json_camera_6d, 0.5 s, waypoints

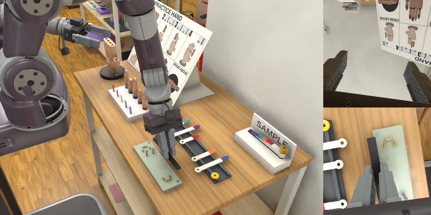R 19 125 860, 17 94 28, -88 27 -39, 13. L -211 -246 1080, 96 28 -6, 21 -55 81, 94. Base. Camera 668, 0 -81 -59
{"right": {"position": [0.019, 0.125, 0.860], "rotation": [0.448, 0.182, -0.875, -0.878, 0.272, -0.393], "gripper": 0.013}, "left": {"position": [-0.211, -0.246, 1.080], "rotation": [-0.190, 0.788, 0.586, 0.212, -0.550, 0.808], "gripper": 0.094}, "base": [0.000, 0.000, 0.000]}

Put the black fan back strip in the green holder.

{"right": {"position": [-0.009, 0.132, 0.855], "rotation": [0.445, 0.202, -0.873, -0.882, 0.267, -0.388], "gripper": 0.007}, "left": {"position": [-0.212, -0.246, 1.080], "rotation": [-0.189, 0.787, 0.587, 0.212, -0.551, 0.807], "gripper": 0.094}, "base": [0.000, 0.000, 0.000]}
